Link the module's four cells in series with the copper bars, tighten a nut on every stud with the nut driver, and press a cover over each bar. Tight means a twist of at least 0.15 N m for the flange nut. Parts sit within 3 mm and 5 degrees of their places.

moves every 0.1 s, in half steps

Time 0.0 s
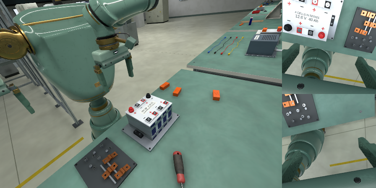C534 R399553308501600499434500425110e340458325 L472556353500600501433501426110e508495415

hold
B502501500
B506505500
L502500501 B512509500
B517514500
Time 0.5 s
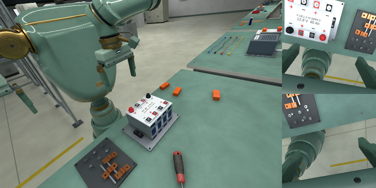C534 R402553308501600499434500425110e344458324 L476555353500600501433501426110e511495414

R504498501 B522517500
B525519500
B526520500
B525520501
B524519501
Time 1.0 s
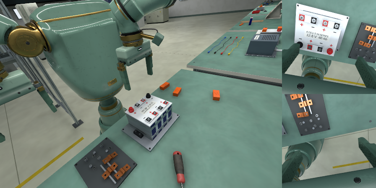C534 R419553307501600499434500425110e359458323 L492556352500600501433501426110e527495414

B521517500
B517513500
B511509500
hold
hold
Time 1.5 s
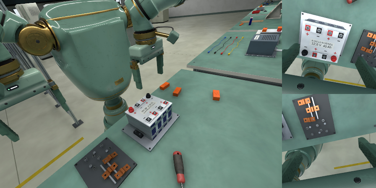C534 R427553307501600499434500425110e369458323 L501556351500600501433500426110e537495413

hold
hold
hold
hold
hold
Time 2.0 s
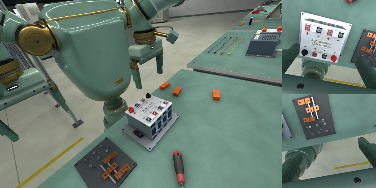C534 R427553307501600499434500425110e369458323 L500556351500600501433501426110e537495413

hold
hold
hold
L514500515
L527500531
L544502548
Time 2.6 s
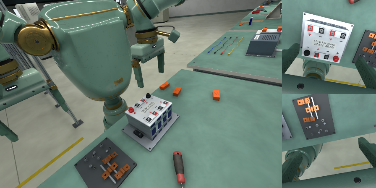C534 R427553307501600499434500425110e369458323 L503556354500600501433501426110e539495416

L557502562
L563502567
L563502567
L562502568
L561500570
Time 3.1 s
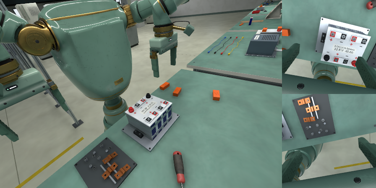C534 R427553307501600499434500425110e369458323 L518557371500600500433500426110e550494435

L559500569
L560502567
L559504566
L560504564
L560504564
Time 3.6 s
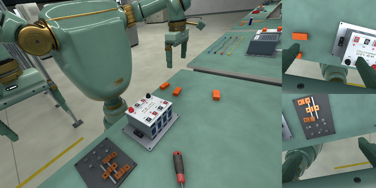C534 R427553307501600499434500425110e369458323 L534557388500600500433500426110e555494457

L560502564
L559502566
L554502562
L543500550
L530500534
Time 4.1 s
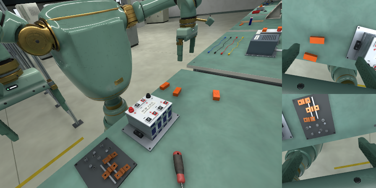C534 R427553307501600499434500425110e369458323 L548558404500600500433500426110e555496476

L516500516
hold
hold
hold
hold
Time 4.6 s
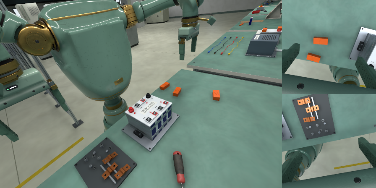C534 R427553307501600499434500425110e369458323 L550558406500600501433501426110e554496478

R492502497
R484506491501498498500e478516497
R474512484e461532492
R467522481502496497500e451546490
R459532481505494496500e445560488
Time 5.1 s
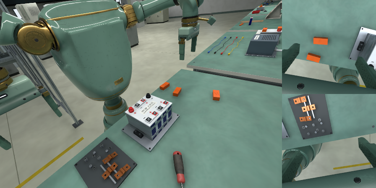C534 R421557303503600501436503424110e362464322 L550558406500600501433501426110e554496478

R457544484507490497500e442576486
R460560491508484499500e444594482
R468574500511478498500e452610478
R483586510511472498500e464622475
R499596522511462498500e482632470
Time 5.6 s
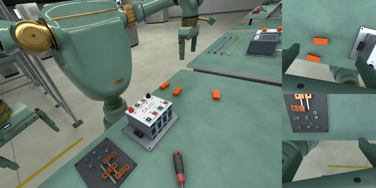C534 R414575303504599511451512413110e348490317 L550558406500600501433501426110e554496478

R517600532510454500500
R537598538509446501500
R552592544506438502500e550634464
R567580544499434502500e569618465
R577566540493428503500e590596463
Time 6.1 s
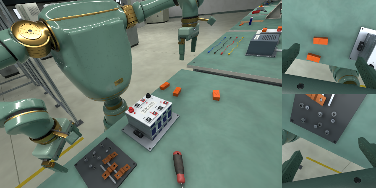C534 R426599313495599516502516401110e357523308 L550558406500600501433501426110e554496478

R578554538490428503500e599578467
R577540530486430502500e602560474
R574530523483436503500e597544480
R567518516482442502500e591528486
R555510512482452502500
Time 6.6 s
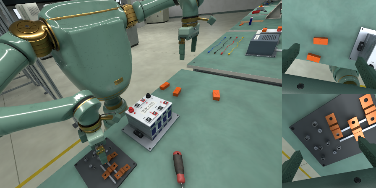C534 R446608320488599498556505417110e383538302 L550558406500600501433501426110e554496477

R544504507484462501500e562510492
R534500504489472502500
R520500502492484501500
hold
R500498500498498499500
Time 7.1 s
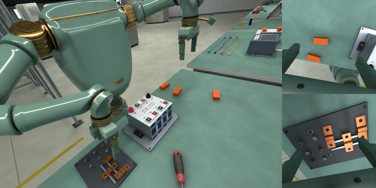C534 R452608321487598488570500428110e393540301 L550558406500600501433501426110e554496478

hold
hold
R500506500500502500460
R498510499500502500460
R497516500502500501460
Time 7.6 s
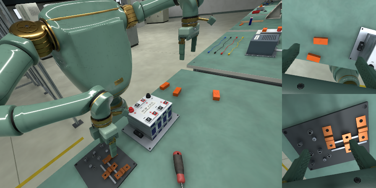C534 R452609321488598488569500428070e393540301 L550558406500600501433501426110e554496478

R496518499500500500460
R497520498500500500463
R497520498
R497520498
R497520498499502502500
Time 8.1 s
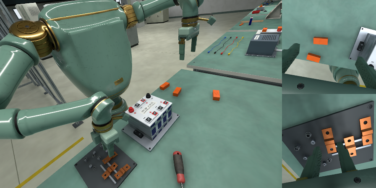C534 R451615320487598488569500428031e392542302 L550558406500600501433501426110e554496478

R497522498
R495522497
R495520497
R495520497
R497520498
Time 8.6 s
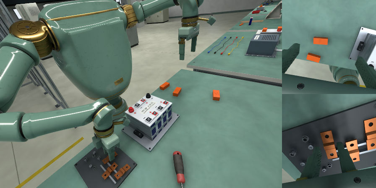C534 R450621319486598488569501427031e392545303 L550558406500600501433501426110e554496478

R497520498
R498514499
R498510499
hold
hold
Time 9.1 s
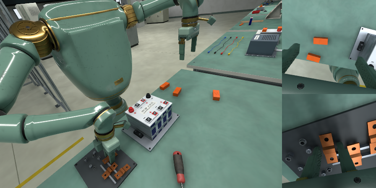C534 R450624319486598488569500428031e392546304 L550558406500600501433501426110e554496478

hold
hold
R499496502
R499494502500500500496
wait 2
R500500500
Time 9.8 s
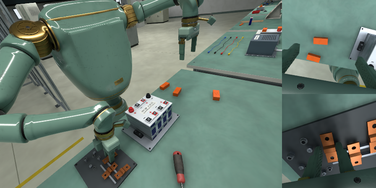C534 R450623319486598488569500428027e392546304 L550558406500600501433501426110e554496478

R500500500500500500485
hold
hold
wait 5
R503484502
R505466506
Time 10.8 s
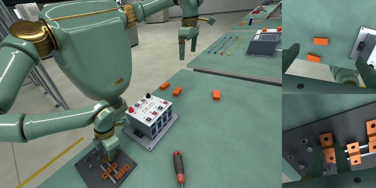C534 R450622319487598488569500428021e392546304 L550558406500600501433501426110e554496478

R509448511502498497500
R511438520506496495500
R516430526507496493500
R518428530509494491500
R520430531510494490500
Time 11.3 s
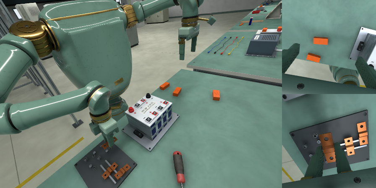C534 R454604325493600493572500430021e392539301 L550558406500600501433501426110e554496478

R520432531511494491500
R523436533511494491500
R526442536510494490500
R529452542507496493500
R530464548
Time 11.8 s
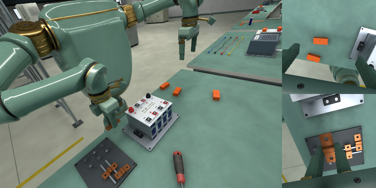C534 R460589335501600501575500433021e396534299 L550558406500600501433501426110e554496478

R532476555
R536484560
R539486562
R541486563
R539490562
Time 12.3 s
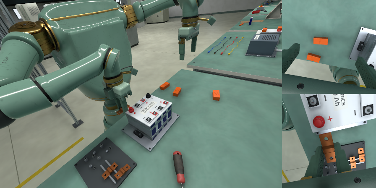C534 R470585351501600500575500433021e415533300 L550558406500600501433501426110e554496477

R539494562
R541500560
R542504559
R543504557
R542504554e560510537
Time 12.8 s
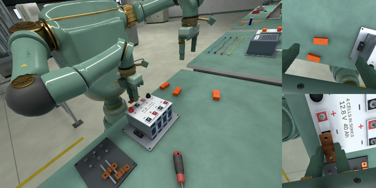C534 R481586366500600500575500433021e435533308 L550558406500600501433501426110e554496477

R532504545
R520504531
R510500514
hold
hold
hold
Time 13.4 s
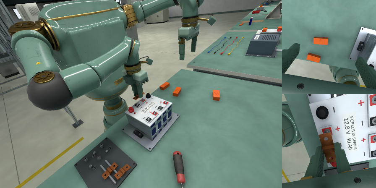C534 R485587371501600501575500433021e442534313 L550558406500600501433501426110e554496477

R497504500
R498510499
R498516499
R498518499
R501518498
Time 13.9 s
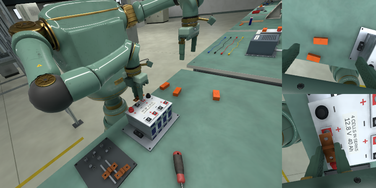C534 R485590371501600501575500434021e441536313 L550558406500600501433501426110e554496478

R501518498
R500516500
R499512502
R499506502
hold
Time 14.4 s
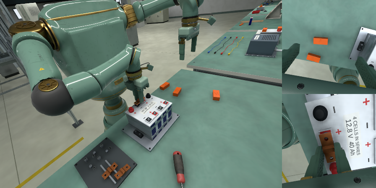C534 R485593371501600501575500433021e440539314 L550558406500600501433501426110e554496478

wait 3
R500502503
R502504501
R502506501
R500508500
R500510500
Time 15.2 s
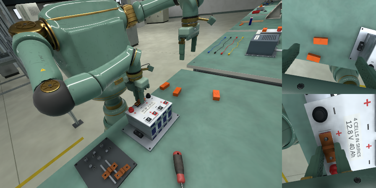C534 R485595371501600501575500434021e440540314 L550558406500600501433501426110e554496477

R500508500
R500506500
R499504502
R499504502
R499506502
R500500500
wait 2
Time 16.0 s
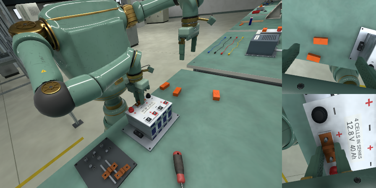C534 R485596371501600501575500433021e440541314 L550558406500600501433501426110e554496477

hold
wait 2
R499500502500500500514
R499500502500500500508
hold
hold
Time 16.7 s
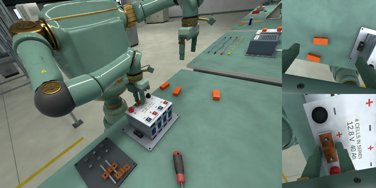C534 R485596371501600501575500433029e440541314 L550558406500600501433501426110e554496478

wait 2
R500494500
R498486499
R497478500
R499470502
R499466502
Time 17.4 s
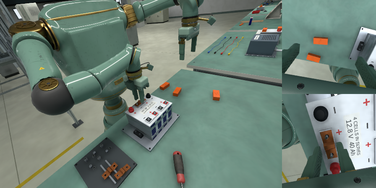C534 R485592371501600501575500433029e441538314 L550558406500600501433501426110e554496478

R500462500
R500466500
R500474500
R500484500
hold
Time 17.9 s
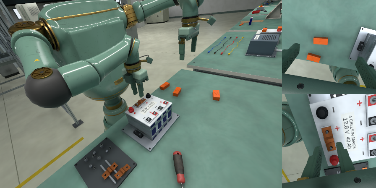C534 R485585371501600501575500433029e442531312 L550558406500600501433501426110e554496477

hold
hold
R490500486
R481500472
R471500455e449508471
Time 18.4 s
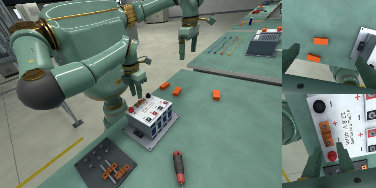C534 R483585367501600501575500433029e439531310 L550558406500600501433501426110e554496478

R463502445
R459502437
R459502437
R462500436
R462500436
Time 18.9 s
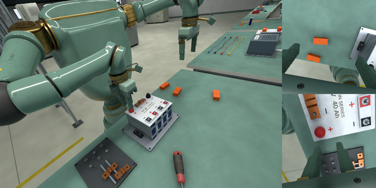C534 R473585351501600501575500434029e421532302 L550558406500600501433501426110e554496478

R462500436
R462502436
R465508439
R468514438
R469522439e434512500
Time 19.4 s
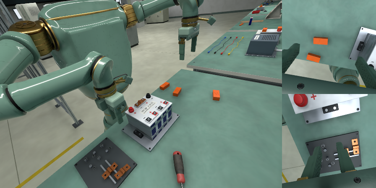C534 R464587334501600501575500434029e402531298 L550558406500600501433501426110e554496478

R471528440498500499500
R473532442
R474534440
R477534439500500500500
R477536439
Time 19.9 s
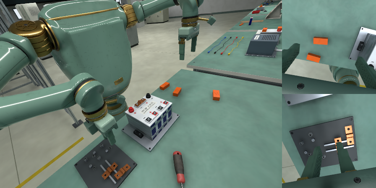C534 R458596318501600501575500434029e388533299 L550558406500600501433501426110e554496478

R477536439
R476540444
R481544455
R487550466
R492558480
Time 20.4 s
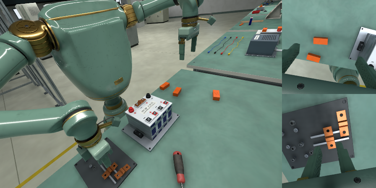C534 R453608306501600501575500434029e382535301 L550558406500600501433501426110e554496478

R496564492
R497552498
R500534500
R500516500
hold
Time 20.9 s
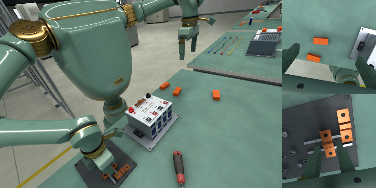C534 R453618305501600501575500434029e383540303 L550558406500600501433501426110e554496478

R499500502
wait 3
R500502500
R502504501
R500506503
R500508503
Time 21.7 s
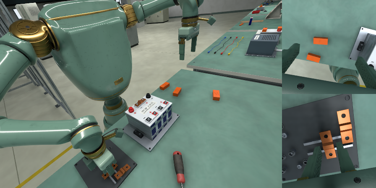C534 R453619306501600501575500434029e383541303 L550558406500600501433501426110e554496477

R500512503
R500512503
R500510503
R500506500
R500504500
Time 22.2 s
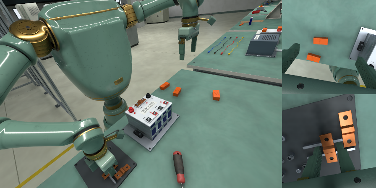C534 R453622306501600501575500434029e384542303 L550558406500600501433501426110e554496477

hold
hold
hold
R499498502500500500483
hold
hold
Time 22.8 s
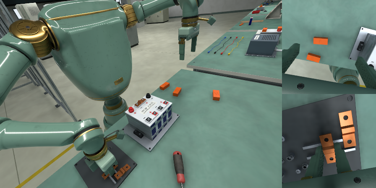C534 R453622306501600501575500434021e384542303 L550558406500600501433501426110e554496477

hold
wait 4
R499484502
R499466502
R504446505
R510436510
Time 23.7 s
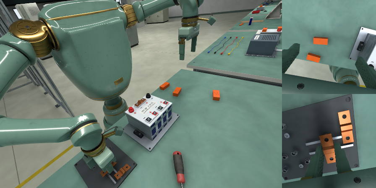C534 R453616307501600501575499434021e383540302 L550558406500600501433501426110e554496477

R520434517
R530436526
R534438531
R534440531
R534442531
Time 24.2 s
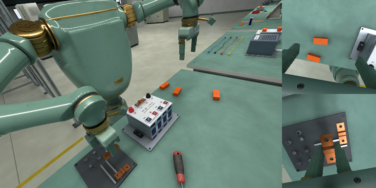C534 R460599313501600501575499434021e389535300 L550558406500600501433501426110e554496477

R536444533
R538452537
R543460540
R549470545
R556480549
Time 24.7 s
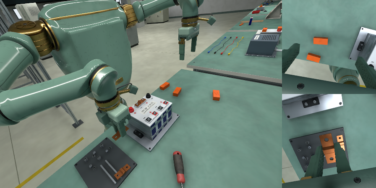C534 R471588323501600501575500434021e402532298 L550558406500600501433501426110e554496477

R559486551
R559488549
R556488549
R554488548
R557488550
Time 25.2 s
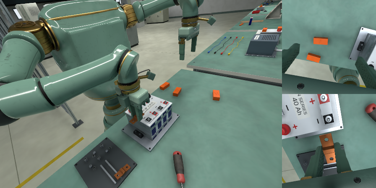C534 R486585336501600501575500434021e422531302 L550558406500600501433501426110e554496477

R556492552
R557494555
R553496557
R551498556
R552500554e559508542
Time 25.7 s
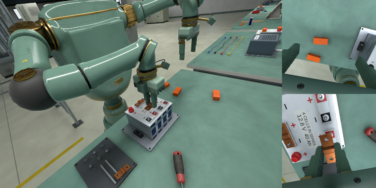C534 R500584350500600501575500434021e440530310 L550558406500600501433501426110e554496477

R550502555
R545506554
R537516541
R528528530
R515534513
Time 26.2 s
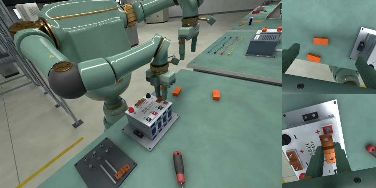C534 R511587362501600501575500434021e451533321 L550558406500600501433501426110e554496477

R505530503
R498516499
hold
R498500499
hold
hold
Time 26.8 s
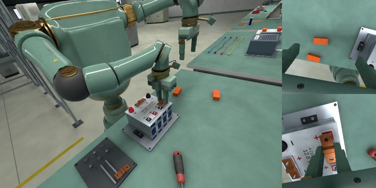C534 R512592362501600501575500434021e451536322 L550558406500600501433501426110e554496478

R500502500
R500504497
R500506497
R500506497
R500508500
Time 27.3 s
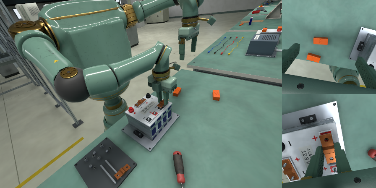C534 R512593361501600501575500434021e451536322 L550558406500600501433501426110e554496478

R499508502
R499508502
R500508500
R500510500
R500510500
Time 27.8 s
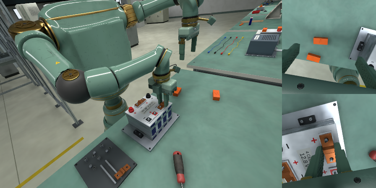C534 R512596361501600501575500434021e450538322 L550558406500600501433501426110e554496478

R497506500
R497504500
R497506500
R500498500
hold
hold
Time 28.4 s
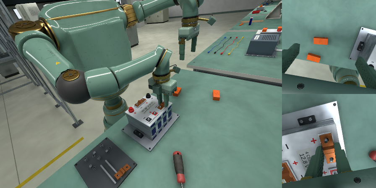C534 R512596361501600501575500434021e450538322 L550558406500600501433501426110e554496477

R497500500
hold
hold
R500500500500500500514
R500500500500498500511
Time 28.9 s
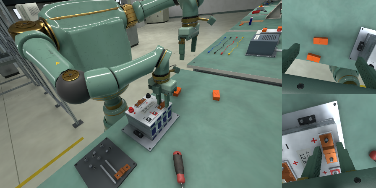C534 R512596361501600501575500434030e450538322 L550558406500600501433501426110e554496478

hold
R499498502500500500500
hold
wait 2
R500492500
R500484500
